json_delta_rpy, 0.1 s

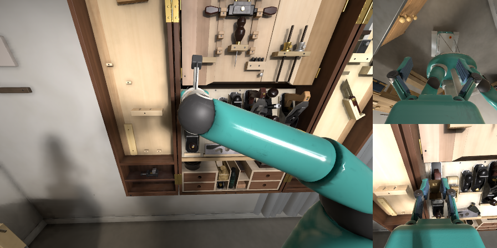R 413 -403 1456, 68 -73 -3, -73 -68 0, 29. L 414 197 1230, 0 0 -100, 0 -100 0, 96. Camera 124 -67 1541, 63 -66 -42, -73 -69 0

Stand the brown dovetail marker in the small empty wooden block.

{"right": {"position": {"x": -4.8, "y": -10.5, "z": 20.1}, "rotation": {"roll": 0.0, "pitch": -0.1, "yaw": 0.6}, "grip": 0.24}}
